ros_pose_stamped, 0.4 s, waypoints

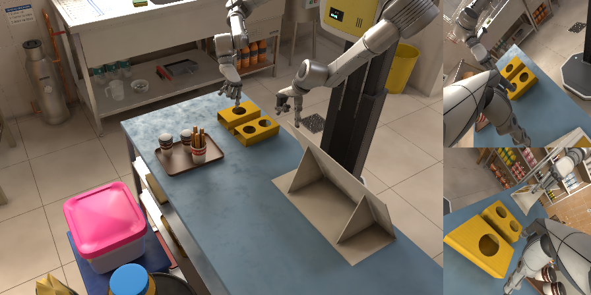R 517 -235 116, 26 -4 -96, 14 99 0, 73, tips 9 -10 133, 16 111 135, 7 47 81, -11 44 71. L 500 74 186, 17 15 -97, 17 97 18, 73, tips 9 10 133, 16 -111 135, 7 -47 80, -11 -44 71. Base. Camera 1440 805 1055, -49 -58 -66, -76 65 0
right_pose: {position: {x: 0.5172, y: -0.2350, z: 0.1156}, orientation: {x: 0.067, y: 0.989, z: -0.011, w: 0.135}}
right_gripper: {position: 0.0729}
right_thumb: {thumb_x: 0.0088, thumb_y: -0.0098, thumb_z: 0.1329}
right_index: {index_x: 0.0164, index_y: 0.1113, index_z: 0.1346}
right_middle: {middle_x: 0.0069, middle_y: 0.0473, middle_z: 0.0807}
right_ring: {ring_x: -0.0106, ring_y: 0.0438, ring_z: 0.0708}
left_pose: {position: {x: 0.5001, y: 0.0741, z: 0.1860}, orientation: {x: 0.091, y: 0.989, z: 0.083, w: 0.077}}
left_gripper: {position: 0.0726}
left_thumb: {thumb_x: 0.0088, thumb_y: 0.0100, thumb_z: 0.1328}
left_index: {index_x: 0.0162, index_y: -0.1110, index_z: 0.1346}
left_middle: {middle_x: 0.0070, middle_y: -0.0466, middle_z: 0.0801}
left_ring: {ring_x: -0.0107, ring_y: -0.0437, ring_z: 0.0712}
base: {forward: 0.0000, left: 0.0000, turn_left: 0.000}

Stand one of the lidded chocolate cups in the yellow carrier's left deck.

right_pose: {position: {x: 0.5429, y: -0.2525, z: 0.1453}, orientation: {x: 0.059, y: 0.989, z: -0.043, w: 0.128}}
right_gripper: {position: 0.0740}
right_thumb: {thumb_x: 0.0091, thumb_y: -0.0104, thumb_z: 0.1328}
right_index: {index_x: 0.0164, index_y: 0.1129, index_z: 0.1339}
right_middle: {middle_x: 0.0069, middle_y: 0.0473, middle_z: 0.0806}
right_ring: {ring_x: -0.0106, ring_y: 0.0439, ring_z: 0.0707}
left_pose: {position: {x: 0.5006, y: 0.0738, z: 0.1857}, orientation: {x: 0.091, y: 0.989, z: 0.082, w: 0.077}}
left_gripper: {position: 0.0721}
left_thumb: {thumb_x: 0.0092, thumb_y: 0.0091, thumb_z: 0.1328}
left_index: {index_x: 0.0161, index_y: -0.1123, index_z: 0.1345}
left_middle: {middle_x: 0.0071, middle_y: -0.0466, middle_z: 0.0800}
left_ring: {ring_x: -0.0107, ring_y: -0.0437, ring_z: 0.0713}
